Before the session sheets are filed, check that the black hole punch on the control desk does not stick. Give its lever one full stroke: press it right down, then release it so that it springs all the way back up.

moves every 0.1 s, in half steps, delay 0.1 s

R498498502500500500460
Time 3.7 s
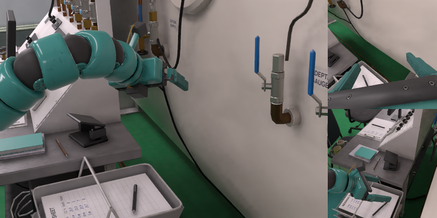C520 R498575486542554573591482462110e422564432

R487500513500500502460
R473500533498500502460
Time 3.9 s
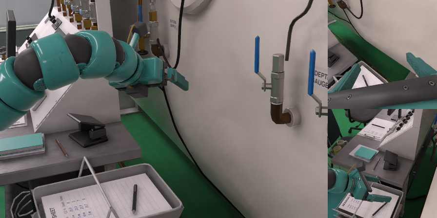C520 R498575487541554573591483462102e421564432

R452506552498500504460
R436512566496500504460
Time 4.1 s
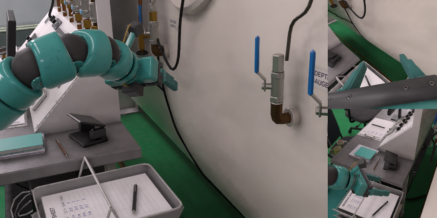C520 R493576493541556572591483462062e419566436

R424514575497500506460
R423512579497500506460e456518544
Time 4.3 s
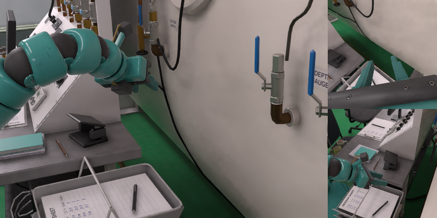C520 R485577500540558571591485462022e413568441

R423510581499500506500e458516544
R421510581499500508500e458516548
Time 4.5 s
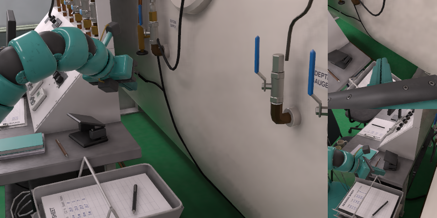C520 R477579509539559571591486461000e408570445

R421514581499500508500e456516550
R419518582497500506500e456514548
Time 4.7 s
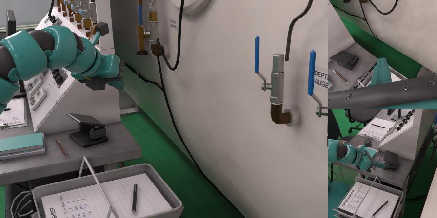C520 R469580517538561570591488461000e404571451

R421524581497498508500e456514548
R429522581499498508500e464512547
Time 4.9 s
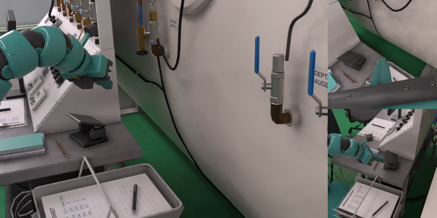C520 R461583526536563569592490461000e399573456

R433526578499500508500e466512545
R432526574497500508500e468510545
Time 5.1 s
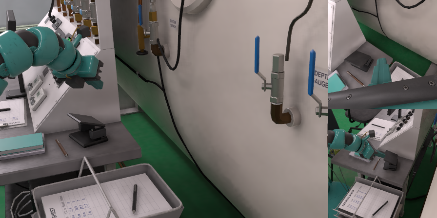C520 R454586534534564569592493461000e395574461

R432526572497500508500e459512558
R432532572497500508500e448514569
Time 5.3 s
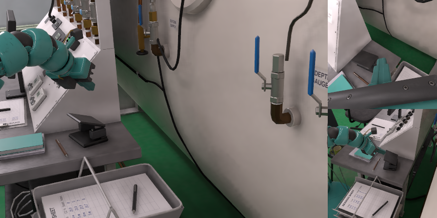C520 R447588541532566568592495461000e391575467

R436542572497500508500e439516576
R442554571495502509500e433514582
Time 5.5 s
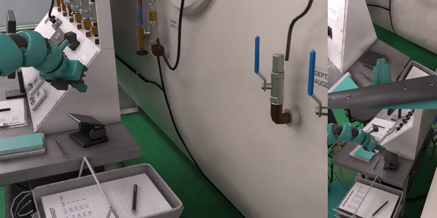C520 R440593549530568567592498461000e385577475

R453556558493502507500e438510572
R467548537494502505500e450506551
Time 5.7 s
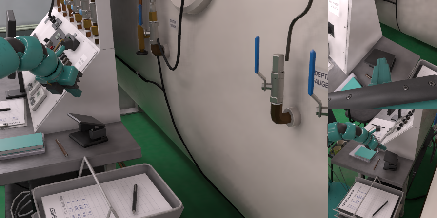C520 R435599556528571565592499460000e378578483

R482530518496502502500e468504527
R491514507e487502511
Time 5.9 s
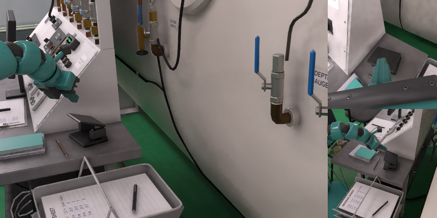C520 R433603558528572564592500460000e374579486

hold
hold
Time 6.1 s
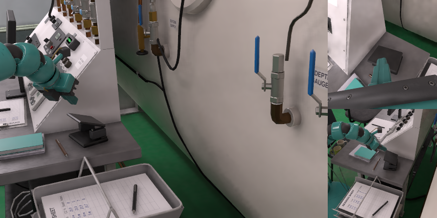C520 R433603558528572564592500460000e374579487

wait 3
R498498500
hold
hold
R498500504
R501508516
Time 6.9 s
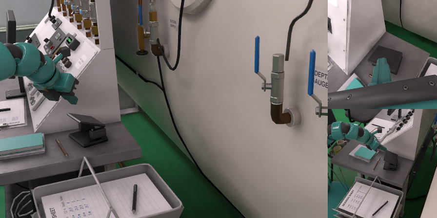C520 R433603558528572564592500460000e374579487

R504520528
R505532534
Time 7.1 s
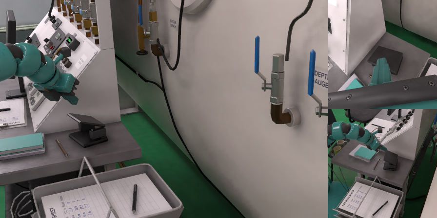C520 R433605560528572563592500460000e374579488

R505538532
R502540522
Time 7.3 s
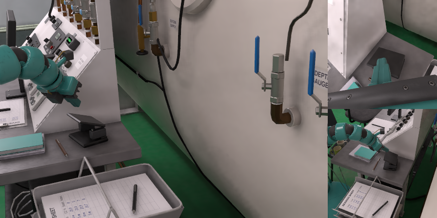C520 R434609564528572563592500460000e375580490

R501532510
R492528499
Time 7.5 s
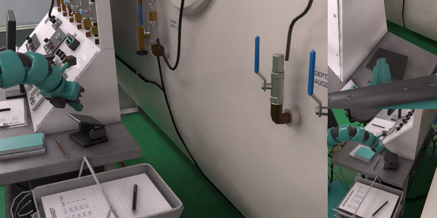C520 R435613566528572563592500460000e375581491

R488524495
R486524495
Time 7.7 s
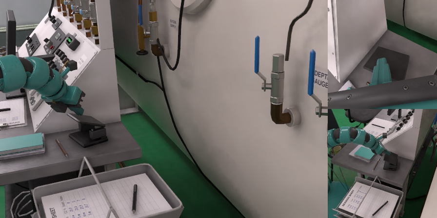C520 R434616565528572563592500460000e374582490

R486528497
R488532497e497512486
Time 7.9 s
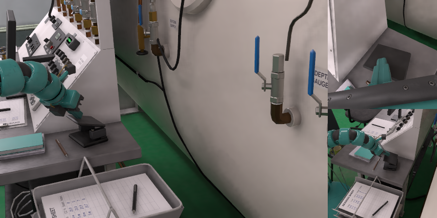C520 R433619565528572564591500460000e372583489

R492530497
R496522498
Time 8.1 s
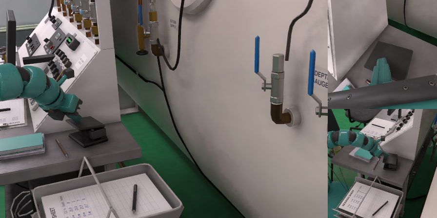C520 R432621565528571564592500460000e372584487

hold
hold
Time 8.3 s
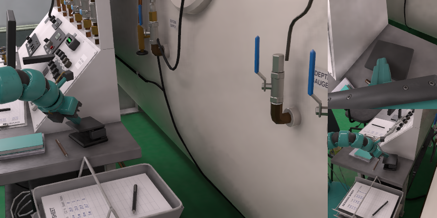C520 R432622565529571565591500460000e372585487

R498522498
R498526498
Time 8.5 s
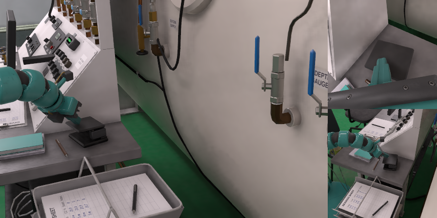C520 R432622565529570565591500460000e372585487

hold
hold
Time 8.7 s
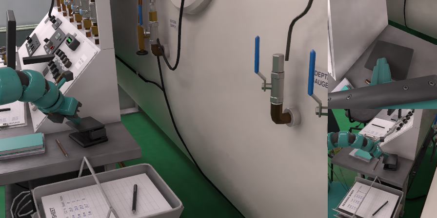C520 R432622565529570565591500459000e372585487

R504490504494498503540
R513450507494498503540
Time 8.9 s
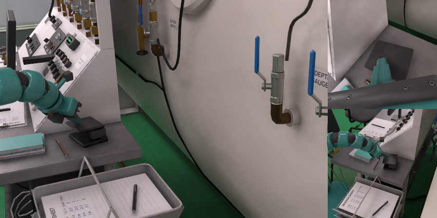C520 R432621564529570565591500460000e372584487

R513412507496500502540
R500398498498500502540e503456534
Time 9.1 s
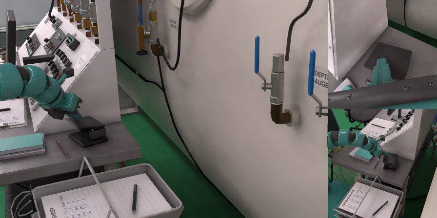C520 R434615565528571564592500460019e374581490

R490400481498500500540e494458521
R487412465498500500540
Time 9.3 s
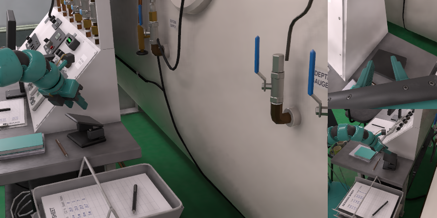C520 R433604564528571564592500460058e373576492

R485432467500500500540
R488456477500500500522
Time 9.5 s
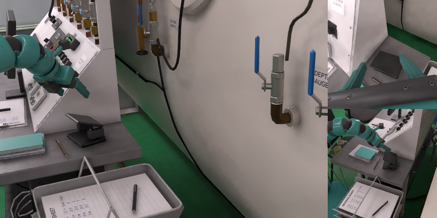C520 R432595560528572564592500460098e372574492

R493476491
hold
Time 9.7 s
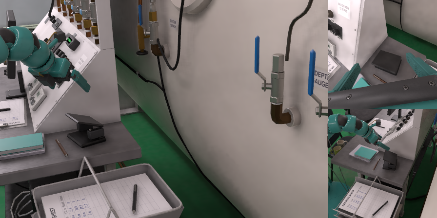C520 R431592557528571564591500460110e371573492

hold
R498498500
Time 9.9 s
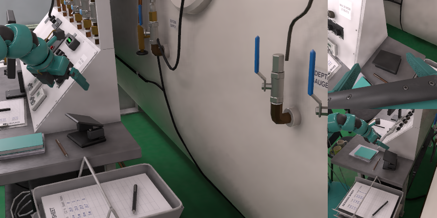C520 R431591558528572564592500460110e372572492

hold
hold
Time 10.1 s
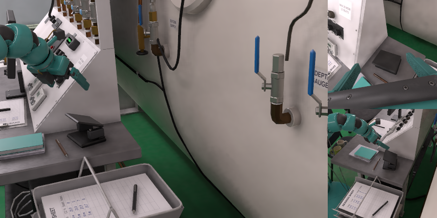C520 R431591557528572564592500460110e372572492

hold
hold
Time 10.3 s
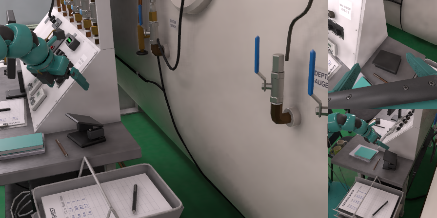C520 R431591557528572564592500460110e372572492

hold
hold
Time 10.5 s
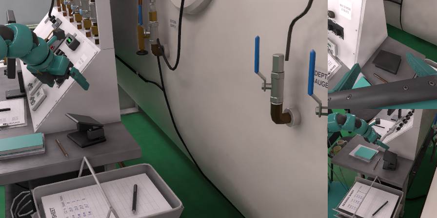C520 R431591557528572564592500460110e372572492

hold
hold
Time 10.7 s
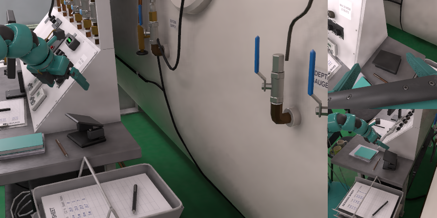C520 R431591557528572564592500460110e372572492

done
